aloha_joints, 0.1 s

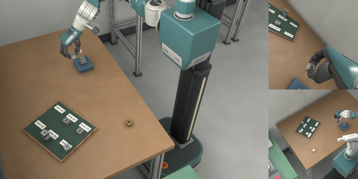R joints 85 88 -78 132 -116 72 -135, 442 -305 149, 1 -10 -100, 100 1 1, 19, tips 15 28 124, 24 62 125, 6 63 125, -10 42 57, -22 42 51. Torso joints 672. Base. Camera 769 678 975, -39 -56 -73, -83 56 1
[1.479, 1.534, -1.357, 2.305, -2.024, 1.259, -2.348, 0.20, 0.015, 0.028, 0.124, 0.024, 0.062, 0.125, 0.006, 0.063, 0.125, -0.010, 0.042, 0.057, -0.022, 0.042, 0.051, 0.672, 0.000, 0.000, 0.000]

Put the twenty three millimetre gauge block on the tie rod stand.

[1.478, 1.520, -1.358, 2.298, -2.027, 1.264, -2.345, 0.05, 0.016, 0.045, 0.119, 0.023, 0.054, 0.122, 0.006, 0.056, 0.122, -0.010, 0.043, 0.056, -0.021, 0.041, 0.052, 0.672, -0.026, -0.010, -0.082]
